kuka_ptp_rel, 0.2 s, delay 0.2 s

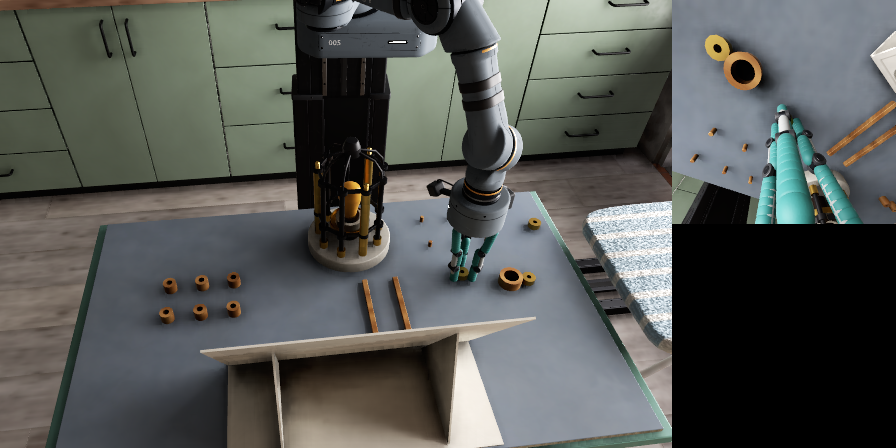R joints 17 -55 72 82 -8 30 -57, 538 214 27, 0 0 -100, 100 -4 0, 24. Torso joints 881. Base. Camera 1279 -61 863, -72 3 -69, 3 100 1

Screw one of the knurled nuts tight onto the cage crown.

PTP_REL {A1 0.20, A2 -0.24, A3 -1.06, A4 0.71, A5 -0.11, A6 0.39, A7 -0.05}
GRIP(18.1)
